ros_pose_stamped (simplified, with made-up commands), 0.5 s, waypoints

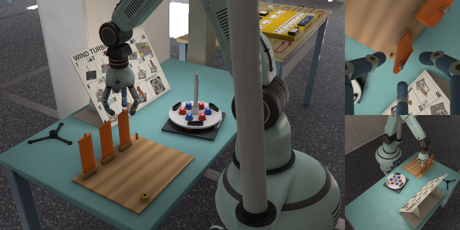R 402 12 156, -1 0 -100, 100 1 -1, 56, tips 0 -36 146, 31 18 146, -31 18 146. Base. Camera -242 794 713, 44 -75 -50, -86 -50 0
pose: {position: {x: 0.4019, y: 0.0120, z: 0.1556}, orientation: {x: -0.705, y: -0.710, z: 0.001, w: 0.003}}
gripper: {position: 0.0557}
thumb: {thumb_x: 0.0000, thumb_y: -0.0359, thumb_z: 0.1465}
index: {index_x: 0.0311, index_y: 0.0182, index_z: 0.1463}
middle: {middle_x: -0.0308, middle_y: 0.0177, middle_z: 0.1464}
base: {forward: 0.0000, left: 0.0000, turn_left: 0.000}

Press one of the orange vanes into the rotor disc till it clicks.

pose: {position: {x: 0.4015, y: 0.0134, z: 0.0755}, orientation: {x: -0.705, y: -0.710, z: 0.000, w: 0.002}}
gripper: {position: 0.0555}
thumb: {thumb_x: 0.0000, thumb_y: -0.0360, thumb_z: 0.1465}
index: {index_x: 0.0312, index_y: 0.0183, index_z: 0.1462}
middle: {middle_x: -0.0310, middle_y: 0.0177, middle_z: 0.1464}
